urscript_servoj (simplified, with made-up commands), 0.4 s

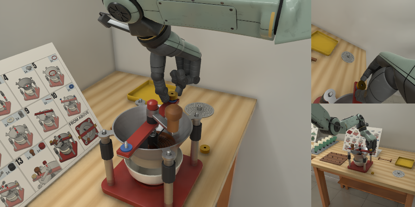R joints -9 40 50 -36 -102 105, 703 -26 186, 0 0 -100, -17 -98 0, 12, tips 19 34 148, 20 78 150, 8 52 89, -13 48 80. Torso joints 840. Base. Camera 387 444 482, 53 -68 -50, -80 -61 -2
servoj([-0.1554, 0.7021, 0.8814, -0.6208, -1.7776, 1.8289])
rq_move(228)
set_thumb([0.019, 0.034, 0.148])
set_index([0.020, 0.078, 0.150])
set_middle([0.008, 0.052, 0.089])
set_ring([-0.013, 0.048, 0.080])
set_torso([0.840])
set_base([0.000, 0.000, 0.0000])

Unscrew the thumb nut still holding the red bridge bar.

servoj([-0.1570, 0.5823, 1.0990, -0.6500, -1.6945, 1.5478])
rq_move(255)
set_thumb([0.020, 0.043, 0.146])
set_index([0.022, 0.067, 0.147])
set_middle([0.008, 0.051, 0.086])
set_ring([-0.013, 0.048, 0.077])
